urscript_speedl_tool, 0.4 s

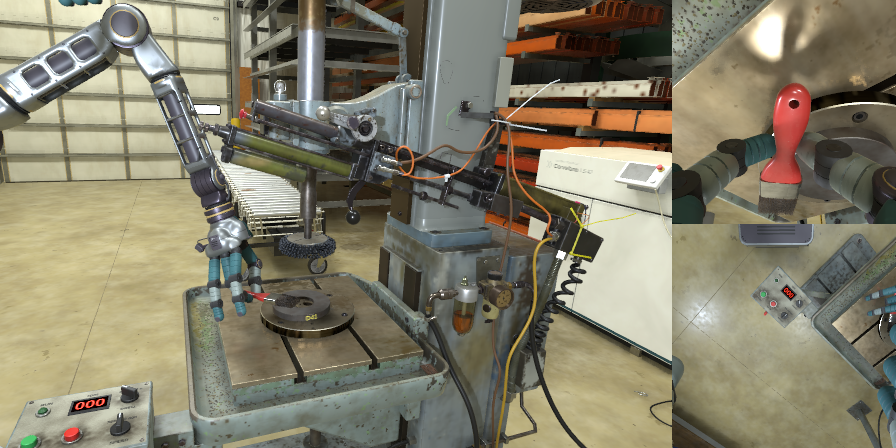R -516 -184 762, 0 100 0, 42 0 91, 202, tips 0 -119 232, 37 116 235, 0 116 235, -37 116 235. L -235 547 1210, 36 93 -10, 29 -1 96, 16, tips 0 26 230, 37 -125 232, 0 -19 231, -37 -123 232. Camera 648, 1 26 97, 100 -3 0

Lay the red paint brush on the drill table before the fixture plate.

speedl(in_tool([0.001, 0.000, 0.000, 0.00, 0.00, 0.00]), a=5) # right
rq_move(0) # right
set_thumb([0.000, 0.000, 0.000]) # right
set_index([0.000, 0.000, 0.000]) # right
set_middle([0.000, 0.000, 0.000]) # right
set_ring([0.000, 0.000, 0.000]) # right
speedl(in_tool([0.041, 0.011, -0.008, 0.23, 0.00, 0.55]), a=5) # left
rq_move(253) # left
set_thumb([0.000, 0.000, 0.000]) # left
set_index([0.000, 0.000, 0.000]) # left
set_middle([0.000, 0.000, 0.000]) # left
set_ring([0.000, 0.000, 0.000]) # left
